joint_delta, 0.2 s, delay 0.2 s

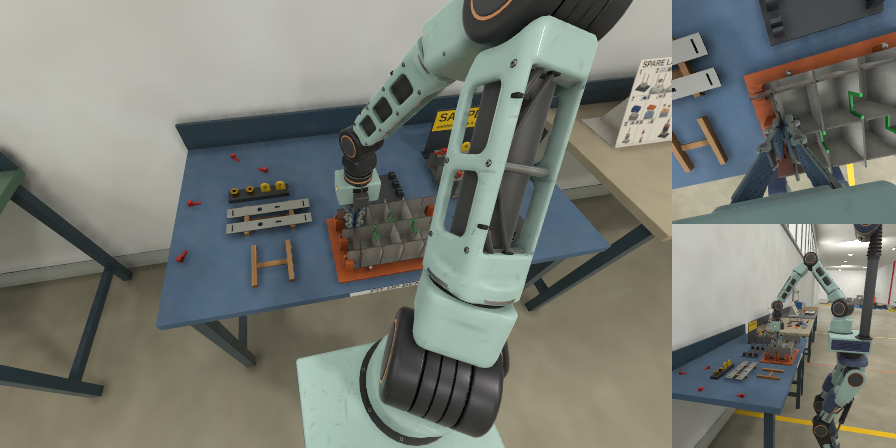R joints 30 35 32 121 -34 32 27, 439 -18 94, 1 1 -100, -1 -100 -1, 5. Torso joints 402. Base. Camera -8 121 729, 58 -12 -81, -20 -98 0

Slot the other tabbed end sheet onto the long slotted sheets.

R506492507500507507493511 B500500500
